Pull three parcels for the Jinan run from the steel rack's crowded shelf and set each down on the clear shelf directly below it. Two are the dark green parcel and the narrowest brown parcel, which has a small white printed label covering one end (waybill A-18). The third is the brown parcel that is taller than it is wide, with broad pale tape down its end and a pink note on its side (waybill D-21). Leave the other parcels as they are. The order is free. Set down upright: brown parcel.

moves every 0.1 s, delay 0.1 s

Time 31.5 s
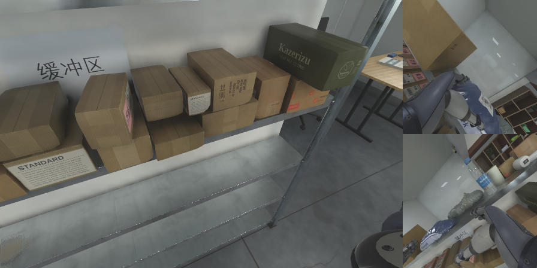C542 R539496325401511505504489599096t515488623i521606624m504606625r487607622l472604602e615569305 L418481318526507596597497474096t515512623i521394624m504394625r487393622l472396602e375528240 E477542

hold
L502499498501501502500
L504498494503501506500
L507496490505502511500
L511495487506503515500
L513495486506503516500
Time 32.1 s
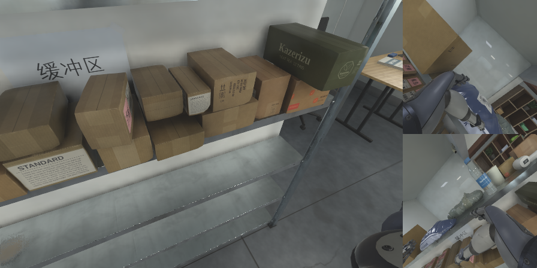C542 R539496326401511505504489599096t515488623i521606624m504606625r487607622l472604602e615569305 L422479315528505596595513472096t515512623i521394624m504394625r487393622l472396602e374529237 E477542

L514495486505502517500
L515496487505502518500
L515498487505502518500
L516501488504502517500e497500490
L516502489503501517500e498497490
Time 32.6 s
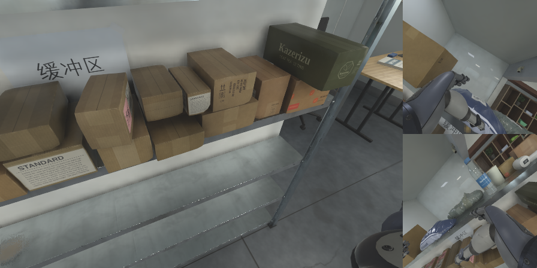C542 R539496326401511505504489599096t515488623i521606624m504606625r487607622l472604602e615569305 L430478308530506595584546471096t515512623i521394624m504394625r487393622l472396602e372529232 E477542

L517503491502501518500
L518506493501501519500
L517509496500501518500
L516511499499501518500
L515512501499501518500
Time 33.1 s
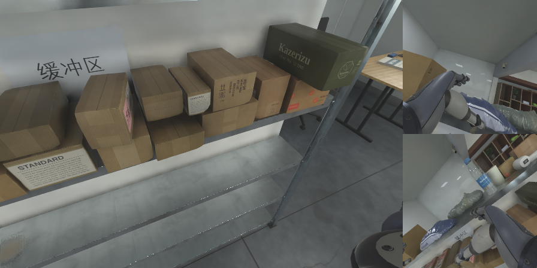C542 R539496326401511505504489599096t515488623i521606624m504606625r487607622l472604602e615569305 L439482305527515595563572471096t515512623i521394624m504394625r487393622l472396602e372528230 E477542

L514513502498501518500
L512514503497502518500
L511515505496502518500e498500494
L509516506496502517500e499499494
L509516506496503517500
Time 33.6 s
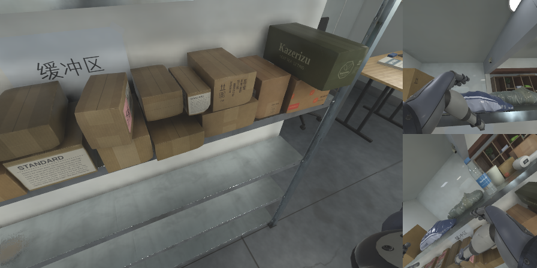C542 R539496326401511505504489599096t515488623i521606624m504606625r487607622l472604602e615569305 L445490307523528593535587465096t515512623i521394624m504394625r487393622l472396602e371528229 E477542

L508516507495504517500
L506517507495504517500
L505517507495504517500
L504517508495505517500
L504516508495506517500
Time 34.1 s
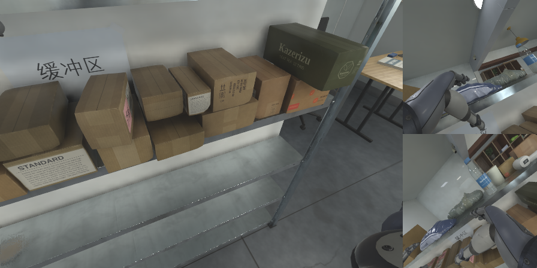C542 R539496326401511505504489599096t515488623i521606624m504606625r487607622l472604602e615569305 L449500311518543588503590455096t515512623i521394624m504394625r487393622l472396602e370530227 E477542

L504517508494506516500
L503517508495506516500e500497494
L502517508495507516500
L502517508495508516500
L502517509495508516500
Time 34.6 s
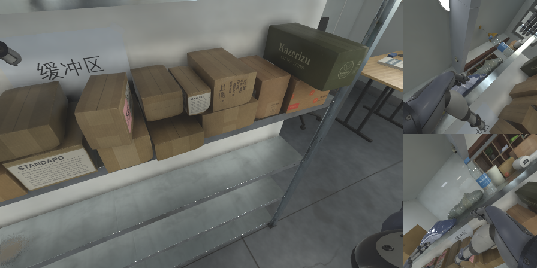C542 R539496326401511505504489599096t515488623i521606624m504606625r487607622l472604602e615569305 L450510315513557581470580449096t515512623i521394624m504394625r487393622l472396602e370529225 E477542

L501518509495508515500
L501517509495509515500
L501517509496510515500
L501517508496510515500
L500518508496510515500
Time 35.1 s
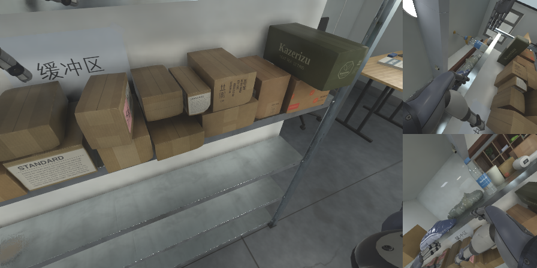C542 R539496326401511505504489599096t515488623i521606624m504606625r487607622l472604602e615569305 L451520320509567574440563450096t515512623i521394624m504394625r487393622l472396602e371528226 E477542

L500517509497510515500
L500518509498511515500
L500518509498511515500e503499510
L500518509498511515500
L500517509499510515500
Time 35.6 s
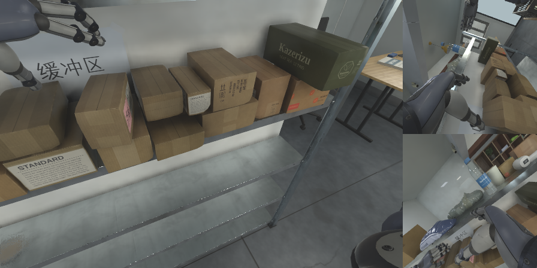C542 R539496326401511505504489599096t515488623i521606624m504606625r487607622l472604602e615569305 L451531325503572569415538464096t515512623i521394624m504394625r487393622l472396602e372528231 E477542

L499518509499509516500
L499518508499509516500
L499518508500508517500
L500518508501507517500
L500516507501505515500
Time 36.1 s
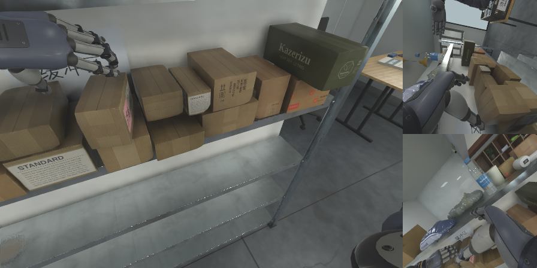C542 R539496326401511505504489599096t515488623i521606624m504606625r487607622l472604602e615569305 L450540329492572569404512477096t515512623i521394624m504394625r487393622l472396602e375528239 E477542

L500512506501503513500
L500508504500501508500e505492505
L500503501500500503500
hold
hold
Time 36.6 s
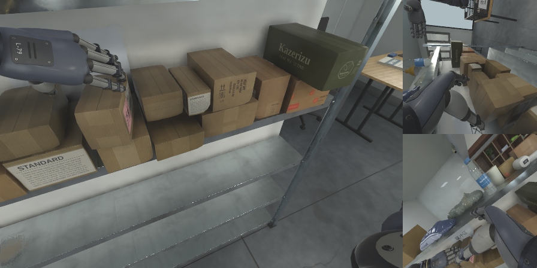C542 R539496326401511505504489599096t515488623i521606624m504606625r487607622l472604602e615569305 L450544331485570570402500479096t515512623i521394624m504394625r487393622l472396602e376526242 E477542

hold
Lt500501499i500498499
Lt500508497i500491496m500495498r500498499
Lt499515492i500484491m500490494r500492495l499495497
Lt500520487i500479485m500481487r500485490l499489492
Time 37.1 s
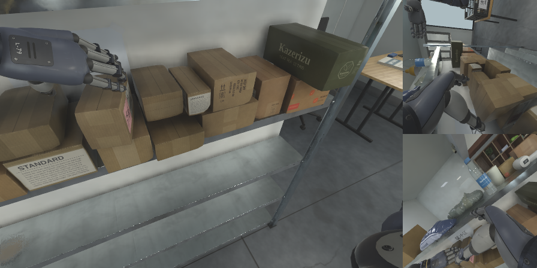C542 R539496326401511505504489599096t515488623i521606624m504606625r487607622l472604602e615569305 L450544331485570570402500479096t515519620i521388622m504389623r487390620l472395602e376526241 E477542

Lt499516487i500483488m500482486r500483488l498483485
Lt499510491i500490490
Lt500506494i500495494m500494494r500492494
Li500498497m500497498r500494495l500496495
Lt501499501i500501501m500500501r500498499l500498498
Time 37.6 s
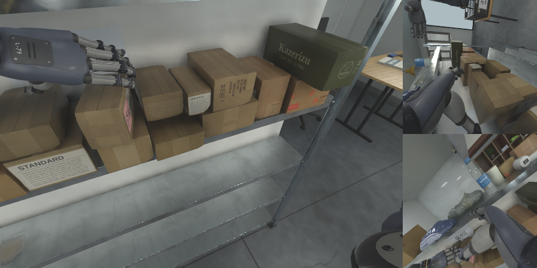C542 R539496326401511505504489599096t515488623i521606624m504606625r487607622l472604602e615569305 L450544331485570570402500479096t515536606i521370607m504370608r487370606l470378588e376526242 E477542

L499503505t501491507i500511509m500509508r500511509l502509509
L498507513t500488510i500513510m500512510l501511510
L498511521t500488509i500514510m500513510r500513509l501506506
L497514525t500492505i500505504m500506504l500503503
L496517526t500495503i500504503m500505503
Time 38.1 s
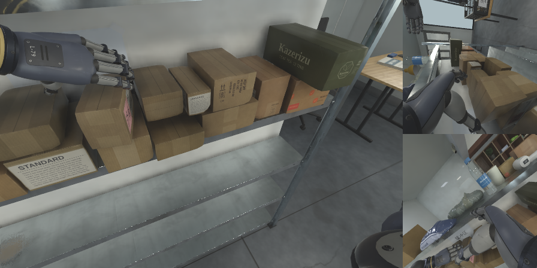C542 R539496326401511505504489599096t515488623i521606624m504606625r487607622l472604602e615569305 L448549340485570570402500479096t515522618i521385619m504384620r487385617l472388596e378529247 E477542

L496518526t500497502
L496518524501501500500t500501500i500505502m500503501
L496518522t500490503i500511504m500507502e505508512
L497516518t500501499i500500499m500500501
L497513514t500500499i500496499m500499500
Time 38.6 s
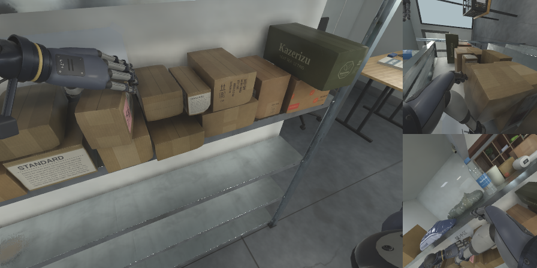C542 R539496326401511505504489599096t515488623i521606624m504606625r487607622l472604602e616569305 L447557351486569571402500480096t515516620i521393622m504390622r487386617l472389597e381534254 E477542

L498509509t500504499i500494498m500497499
Lt500501500
hold
Li500506504m500505503r500505503l500504503
hold
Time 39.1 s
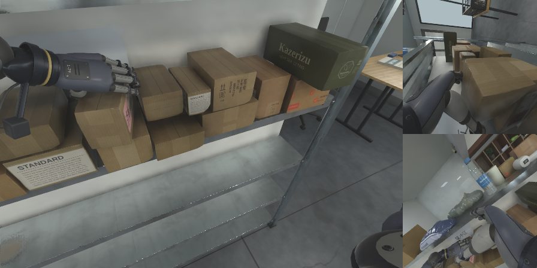C542 R539496326401511505504489599096t515488623i521606624m504606625r487607622l472604602e616569305 L446560354486569571402500480096t515520619i521388621m504388622r487387618l472390598e381535255 E477542

Li500506503m500505503r500505503l500504503
Li500501500m500505502r500505502l500507504
Li500499500m500505501r500505501
Lm500505500r500505501
Lm500505500r500506500l500499500
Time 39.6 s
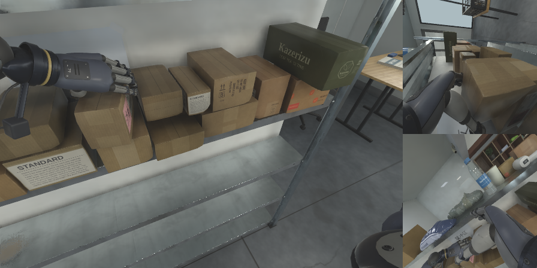C542 R539496326401511505504489599096t515488623i521606624m504606625r487607622l472604602e615569305 L446559354486569571402500480096t515520619i521390622m504397625r488396622l472398604e381535255 E477542

Lm500505500r500505500
L499499500m500506500r500505500
Lm500505500r500505500l500501501
Lm500505500r500505500
Lm500505500r500505500l500503502
Lm500505500r500505500l500504502
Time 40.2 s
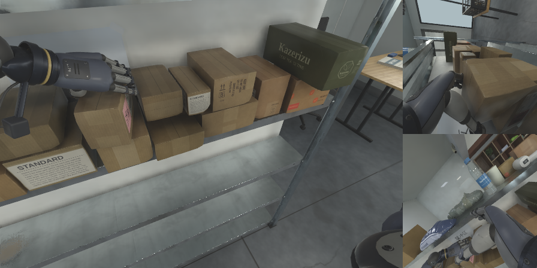C542 R539496326401511505504489599096t515488623i521606624m504606625r487607622l472604602e615569305 L446559354486569571402500480096t515520619i521390623m504405625r488405622l472399604e381535255 E477542

Lm500505500r500505500l500504502
Lt500490503i500508503m500502500r500498500l500504502
Lt500474506i500517505m500506500
Lt501459505i500524505m500511499
L499499500t501461503i500523505m500514499r500503500
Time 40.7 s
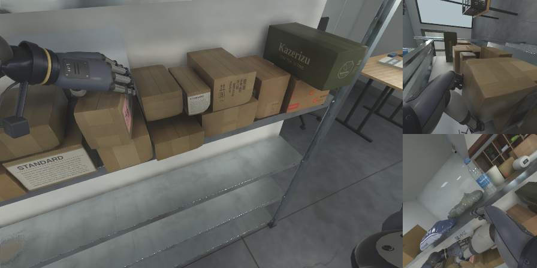C542 R539496326401511505504489599096t515488623i521606624m504606625r487607622l472604602e615569305 L446559354485569571402500480091t515509622i520399625m504407625r488406622l472404607e381535255 E477542

L500498500t502462502i500521504m500519498r500506500l500502501
L501497500m500520497r500506500
L501496499t501464501i500526504
L501495498t500463501r500497500
L501493496
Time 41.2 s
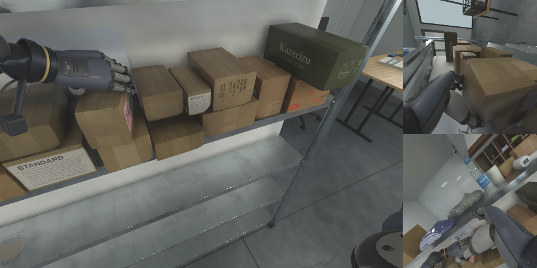C542 R539496326401511505504489599096t515488623i521606624m504606625r487607622l472604602e616569304 L446558353486570570402500480089t516507623i521400626m505407626r487410621l472406608e381534255 E477542

L501492492
L502493490t498465501i500520503m499521497r501507500
L503493488i500519503r500506500
L503494487
L502495492r500497500
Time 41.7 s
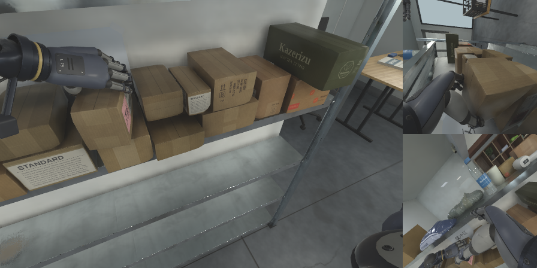C542 R539496326401511505504489599096t515488623i521606624m504606625r487607622l472604602e616569305 L447555348486569571402500480088t516507623i521400626m504407625r487411621l472406608e380533252 E477542

hold
hold
L500499498t498465501r501502500
R504500500503499498500 L503496489r501507500
R508501499507498495500 L506493478499500500500
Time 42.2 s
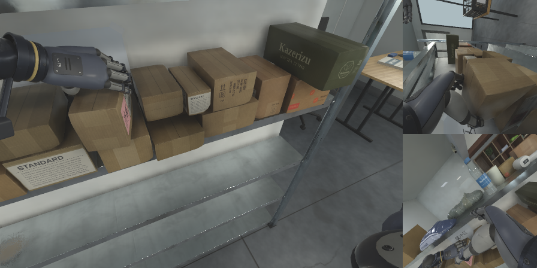C542 R540496326401512505503487599096t515488623i521606624m504606625r487607622l472604602e615569305 L448554346486569571402500480088t516507623i521400626m504407625r487409621l472406608e379532251 E477542

R512502500511497493500 L512489467499502500500t497465501r501501501e495489485
R515504501514496491500 L517487460499503500500m500522497r500497500e495488483
R515505503515496490500 L522486457498505500500e497489486
R515506504515496490500 L525487458497506500500t498466501r501501500e498490489
R514507505514497489500 L525492462496507499500i500519503r501504501e500491493
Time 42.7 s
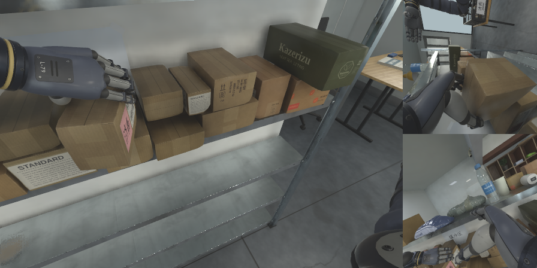C542 R547499327404527503493464593096t515488623i521606624m504606625r487607622l472604602e611574308 L458548326490571570401500487088t515507623i521400626m505407626r487408621l472406608e377527243 E477542

R513508506514498489500 L523500467497506499500
R512509506515498489500 L521513472497506500500
R511509506515498489500 L519526477498506500500
R510509507514498489500 L516538483498505500500r501504500
R511510508514498488500 L512546487499504500500e497515505
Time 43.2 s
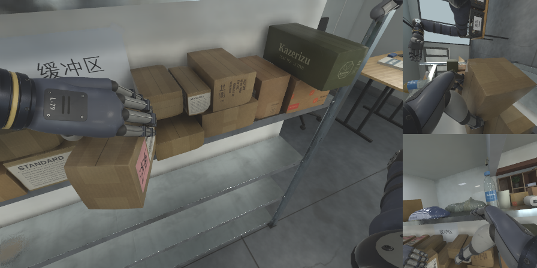C542 R554504331411545509480443580096t515488623i521606624m504606625r487607622l472604602e608577310 L469558312498574568400500497088t515507623i521400626m505407626r487409622l472406608e376529243 E477542

R511510508514498488500 L509550491499503500500e496518506
R511510508514498489500 L507551494500502500500t498467501i500518503r500502500e498522509
R510509508514498489500 L506552496500502500500e499528511
R510510509514498488500 L505552497e499534511
R511510510514498488500 L503552498e498538508
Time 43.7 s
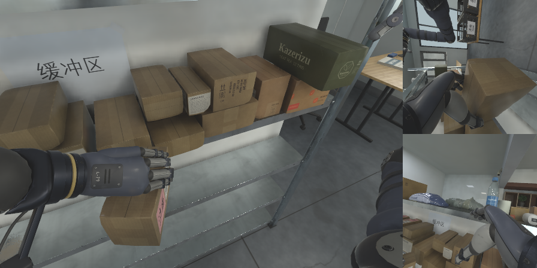C542 R560510336422559520463430561096t515488623i521606624m504606625r487607622l472604602e607579311 L473587309501574567400500501088t515507623i521400626m505407626r487410622l472406608e375543248 E477542

R511510510514498488500 L502552499501499500500e500541507
R511509509514498488500 L501552501501498500500
R512509509514498488500 L500552503501497500500
R512510510513497488500 L498552505502494500500
R512510511513497488500 L495550508502492500500
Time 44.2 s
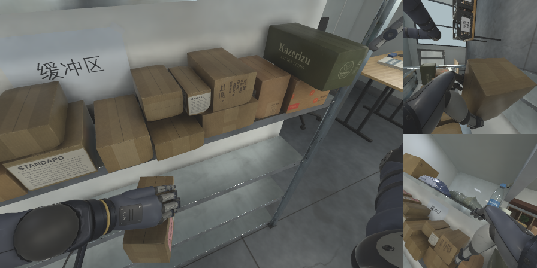C542 R567516342435569533444428541096t515488623i521606624m504606625r487607622l472604602e606579311 L473616311497573569400500496088t515507623i521400626m505407626r487410622l472406608e377568250 E477542

R512510511514497488500e505499495 L492548513503489501500t499468501i499518503m499522498r501502500
R513509510514497488500e509499491 L488546518503487501500
R514509510514497488500e508497493 L485541524502488500500
R514510511513497488500 L482536530502490500500
R514510512513496488500e505499495 L479533534502492501500
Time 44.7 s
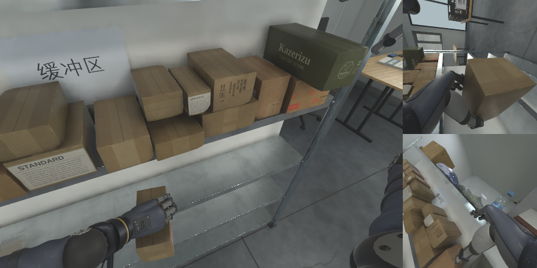C542 R576522350450571549425436517096t515488623i521606624m504606625r487607622l472604602e609578309 L464642324481570569404500474088t515507623i521400626m504407626r487410622l472406608e382589246 E477542

R514510513513496488500e509498491 L478531537501494501500
R515509512514496488500e508497492 L477527539501495500500
R515509511514496488500e507497493 L478524540501495500500
R516509511513496488500e508497492 L477523540500496500500
R517510512513495488500e507497493 L477523540500497500500
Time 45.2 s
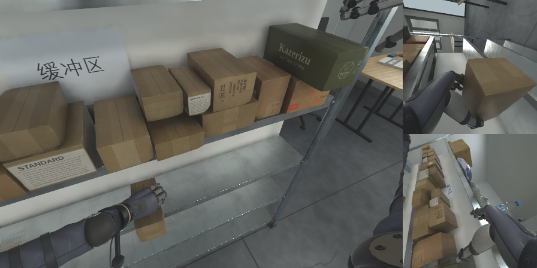C542 R583527357460568562413451498096t515488623i521606624m504606625r487607622l472604602e613577304 L453657343475570567406500466088t515507623i521400626m504407626r487410622l472406608e388594251 E477542

R517510512514495489500e507496493 L477523541501497500500
R517510512514495489500e507497492 L478524540500497500500
R519510512514494489500e505497494 L481523535500497500500
R520511512513494489500e503497497 L484520529
R520511511513494490500e504497496 L490517520500498500500
